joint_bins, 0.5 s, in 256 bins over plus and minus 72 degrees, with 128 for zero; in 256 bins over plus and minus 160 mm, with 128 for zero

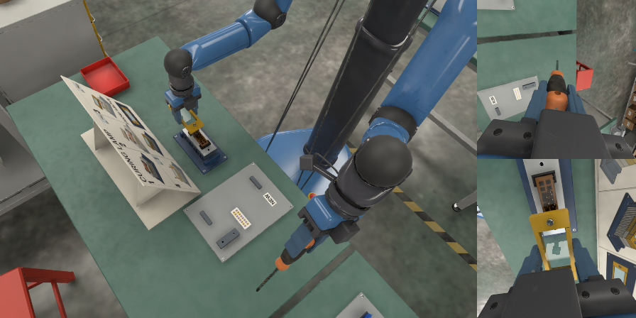R joints 1 13 82 0 -95 -88, 519 -219 933, 0 0 -100, 100 -4 0, 50. L joints 13 27 108 7 -106 63, 629 319 1209, 50 0 -87, 83 -29 47, 31. Torso joints 845. Base. Camera 844 347 1824, -35 -34 -88, -76 65 5

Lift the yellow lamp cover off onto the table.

142 128 127 128 129 114 121 128 128 128 128 128 128 1 128 128 128 128
